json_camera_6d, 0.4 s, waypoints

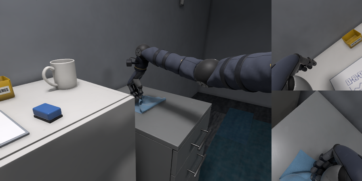R 18 32 821, 35 93 11, -74 20 65, 0, tips 15 43 122, 21 55 125, 4 55 124, -13 52 122, -27 54 109. L -379 -111 134, 1 93 37, 79 22 -58, 96, tips 15 12 123, 21 -106 124, 4 -106 125, -13 -107 122, -28 -104 102. Camera 388, -1 -93 -37
{"right": {"position": [0.018, 0.032, 0.821], "rotation": [-0.578, 0.308, -0.756, -0.735, 0.205, 0.646], "gripper": 0.000, "thumb": [0.015, 0.043, 0.122], "index": [0.021, 0.055, 0.125], "middle": [0.004, 0.055, 0.124], "ring": [-0.013, 0.052, 0.122], "little": [-0.027, 0.054, 0.109]}, "left": {"position": [-0.379, -0.111, 0.134], "rotation": [0.618, -0.296, 0.728, 0.786, 0.219, -0.578], "gripper": 0.096, "thumb": [0.015, 0.012, 0.123], "index": [0.021, -0.106, 0.124], "middle": [0.004, -0.106, 0.125], "ring": [-0.013, -0.107, 0.122], "little": [-0.028, -0.104, 0.102]}}

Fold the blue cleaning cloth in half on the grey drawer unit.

{"right": {"position": [0.005, 0.033, 0.816], "rotation": [-0.440, 0.337, -0.832, -0.810, 0.252, 0.530], "gripper": 0.000, "thumb": [0.016, 0.049, 0.121], "index": [0.021, 0.050, 0.123], "middle": [0.004, 0.053, 0.124], "ring": [-0.013, 0.051, 0.122], "little": [-0.027, 0.054, 0.110]}, "left": {"position": [-0.379, -0.111, 0.134], "rotation": [0.618, -0.296, 0.728, 0.786, 0.219, -0.578], "gripper": 0.096, "thumb": [0.015, 0.012, 0.123], "index": [0.021, -0.106, 0.124], "middle": [0.004, -0.106, 0.125], "ring": [-0.013, -0.107, 0.122], "little": [-0.028, -0.104, 0.102]}}
